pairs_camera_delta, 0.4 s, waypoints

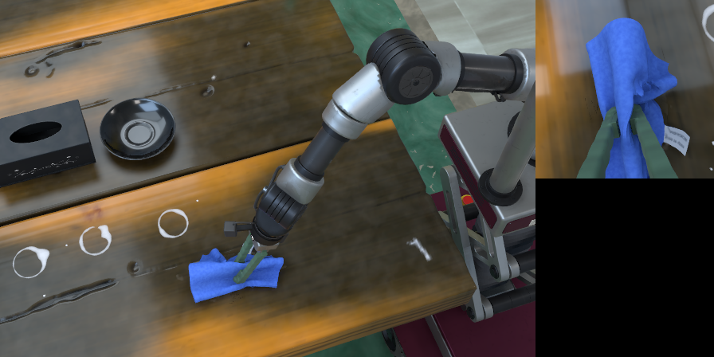R -61 199 1720, -35 58 73, -32 -81 49, 5. Camera 2354, 2 -52 -85

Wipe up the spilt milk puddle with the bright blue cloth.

position x=-15 y=+9 z=-2 rotation rx=-0.3 ry=-0.5 rz=+0.4 grip=+2
